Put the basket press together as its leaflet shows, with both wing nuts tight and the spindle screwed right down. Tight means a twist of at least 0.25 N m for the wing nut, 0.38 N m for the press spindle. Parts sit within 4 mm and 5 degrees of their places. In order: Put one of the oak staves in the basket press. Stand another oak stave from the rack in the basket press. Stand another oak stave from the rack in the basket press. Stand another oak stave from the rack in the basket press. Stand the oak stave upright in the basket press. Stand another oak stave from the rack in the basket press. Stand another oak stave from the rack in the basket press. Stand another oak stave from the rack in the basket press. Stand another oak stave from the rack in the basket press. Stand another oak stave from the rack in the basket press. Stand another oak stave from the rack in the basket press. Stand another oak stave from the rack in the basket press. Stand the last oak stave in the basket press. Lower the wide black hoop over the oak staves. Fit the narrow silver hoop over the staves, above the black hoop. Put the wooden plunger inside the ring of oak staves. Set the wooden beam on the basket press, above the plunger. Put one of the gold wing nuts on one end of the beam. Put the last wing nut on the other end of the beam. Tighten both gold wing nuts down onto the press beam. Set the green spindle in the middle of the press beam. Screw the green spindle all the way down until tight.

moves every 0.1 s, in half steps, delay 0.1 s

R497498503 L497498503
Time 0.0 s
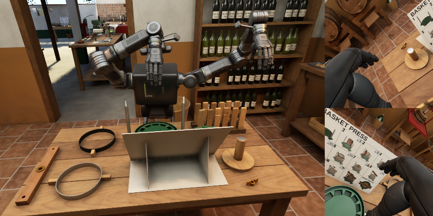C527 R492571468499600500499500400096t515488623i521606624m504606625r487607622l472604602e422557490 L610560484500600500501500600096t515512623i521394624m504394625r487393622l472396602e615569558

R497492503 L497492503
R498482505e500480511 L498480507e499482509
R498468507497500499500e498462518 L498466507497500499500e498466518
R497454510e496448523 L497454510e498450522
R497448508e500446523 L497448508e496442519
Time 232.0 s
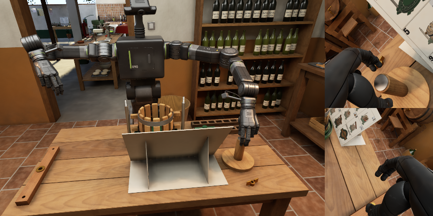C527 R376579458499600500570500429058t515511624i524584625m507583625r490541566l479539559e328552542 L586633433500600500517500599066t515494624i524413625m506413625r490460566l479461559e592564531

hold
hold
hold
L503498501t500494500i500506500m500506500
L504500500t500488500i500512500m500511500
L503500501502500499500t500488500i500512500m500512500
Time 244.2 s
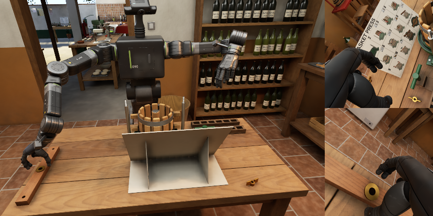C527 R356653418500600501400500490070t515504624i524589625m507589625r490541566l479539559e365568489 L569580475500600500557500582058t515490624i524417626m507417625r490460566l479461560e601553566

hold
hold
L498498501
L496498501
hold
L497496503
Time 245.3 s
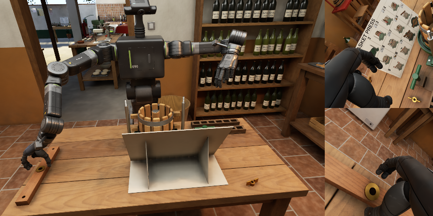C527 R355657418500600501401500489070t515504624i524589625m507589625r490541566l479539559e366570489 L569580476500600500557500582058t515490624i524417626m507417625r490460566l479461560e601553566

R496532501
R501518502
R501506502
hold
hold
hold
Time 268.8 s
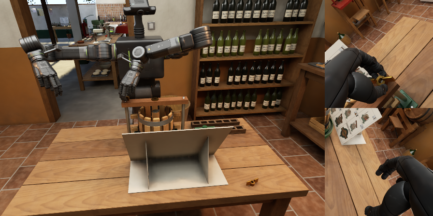C527 R374580458499600500571500429066t515506624i523587626m506587625r490540566l478539559e327554542 L450596474483598503530503595012t516466624i525440625m506438625r490457556l478458551e544530495

Lt500495498i499502499m500502499
L503496501t500501500i500499500m500499500
Lt500501500i500499500m500498500
L504492499m500499500e497488503
L513468489t500501500i500499500m500499500
L525442475t500505500i500495500m500495500
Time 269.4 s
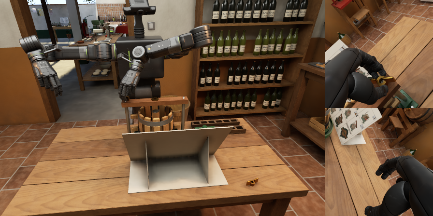C527 R374580458499600500571500429066t515506624i523587626m506587625r490540566l478539559e327553542 L451594473483598503530503595018t516469624i525437626m506437625r490457556l478458551e545528496

R503498501 L551436459500498500500t500511500i499489500m500490501r500500503l500500503
L572450449500494500500t499509500i499491500m500492501r500503506l501502505
L588464440500490500500m500496500r500502504l501503506
L594476438502486499500i500499500r500502506l500501503e560504533
L598484438502482499500r500501505l500500502e556504534
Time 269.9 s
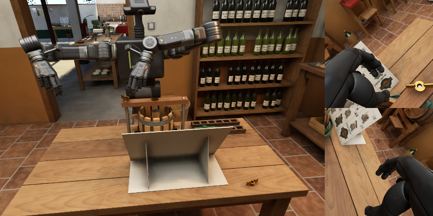C527 R374580458499600500571500429066t515506624i523587626m506587625r490540566l478539559e327553542 L469582459483598502523502597036t515478624i524427626m506428625r490459562l478460557e560526504

L599490440500482500500l500500502e552506534
L600496442500482500500
L598498438500482500500
L597502439500482500500l500500501
L598506437500482500500
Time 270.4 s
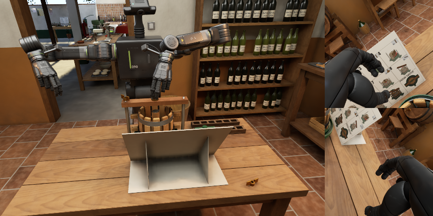C527 R374580458499600500571500429066t515506624i523587626m506587625r490540566l478539559e327553542 L494581443482598500507501600037t515479624i524427626m506428625r490460566l478460559e572530511

L593508436500482500500
L591508435502482499500l501501501e511510506
L591508435499480498500
L591508437499480498500
L594512434500482500500
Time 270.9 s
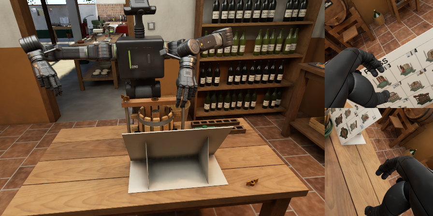C527 R374580458499600500571500429066t515506624i523587626m506587625r490540566l478539559e327553542 L518584426483599498491500600037t515479624i524427626m506428625r490460566l479461560e575535513

L593510430500482500500
L592512428500482500500
L588512428500482500500e479512478
L576512436498486501500
L562506450497488499500
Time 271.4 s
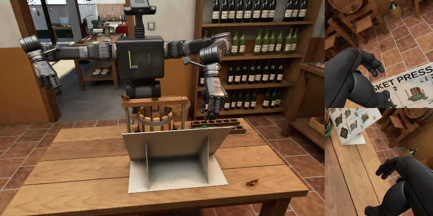C527 R374580458499600500571501429066t515506624i523587626m506587625r490540566l478539559e327553542 L541588407483598496476499597037t515479624i524427626m506428625r490460566l479461560e571539508

L537504473
hold
hold
hold
hold
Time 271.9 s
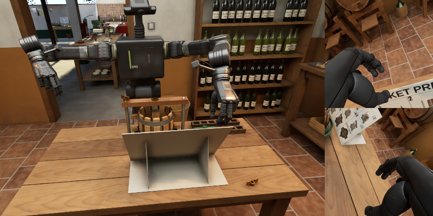C527 R374580458499600500571500429066t515506624i523587626m506587625r490540566l478539559e327553542 L545588404484599495473500596037t515479624i524427626m506428625r490460566l479461560e570541506

hold
B500502499
B499509496
B497520492
B496531487
B495541483
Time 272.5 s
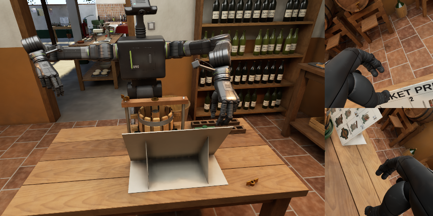C527 R378580461499600500569500428066t515506624i523587626m506587625r490540566l478539559e334553546 L548588403484599496475500597037t515479624i524427626m506428625r490460566l479461560e576541506

B494549480
B493557477
B492562474
B492565473
B492569472
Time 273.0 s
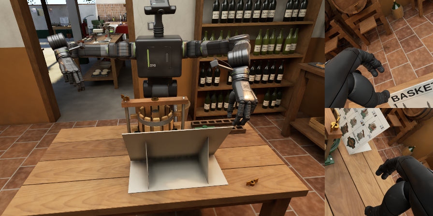C527 R399580475499600500563501422066t515506624i523587626m506587625r490540566l478539559e362553563 L564588403483599497483500599037t515479624i524427626m506428625r490460566l479461560e599541502

B492569472
B492569472
B492565473
B493561475
B494554477
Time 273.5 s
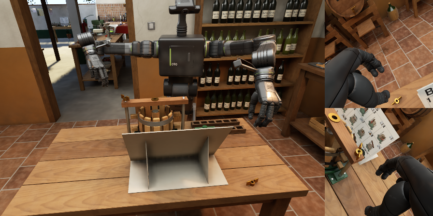C527 R425580488499600500555501416066t515506624i523587626m506587625r490540566l478539559e396553579 L582588400483598499493500600037t515479624i524427626m506428625r490460566l479461560e626541495

B495546480
B495537484
B496528489
B498517493
hold
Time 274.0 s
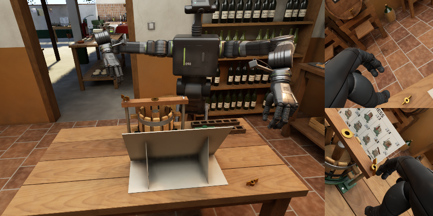C527 R439580493498600500550501414066t515506624i523587626m506587625r490540566l478539559e414554586 L591588397482598499499500600037t515479624i524427626m506428625r490460566l479461560e640541490

hold
hold
hold
hold
hold
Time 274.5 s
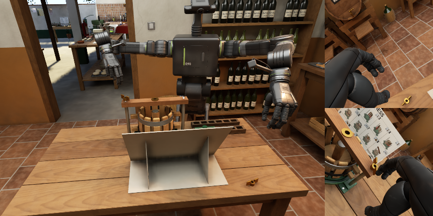C527 R438580493499600500550500414066t515506624i523587626m506587625r490540566l478539559e414553586 L589588397483599500499500600037t515479624i524427626m506428625r490460566l479461560e640541490

hold
hold
hold
L501532502
L503568501
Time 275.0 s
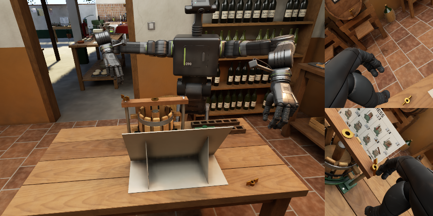C527 R438580493499600500550500414066t515506624i523587626m506587625r490540566l478539559e414553586 L590590397483599499499500600037t515479624i524427626m506428625r490460566l479461560e640542490

L507600502
L506606500e500544494
L505612502e495544493
L501612504e491548493
L501612504e490556495
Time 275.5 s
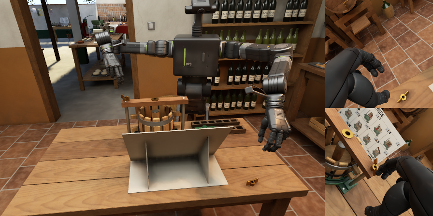C527 R438580493499600500550501414066t515506624i523587626m506587625r490540566l478539559e414554586 L590618397483599500499500600037t515479624i524427626m506428625r490460566l479461560e639554488

L503612503e483556494
L503616501e473560491
L504610499498502501500e470562494
L502596499e471560496
L504574499e474548499
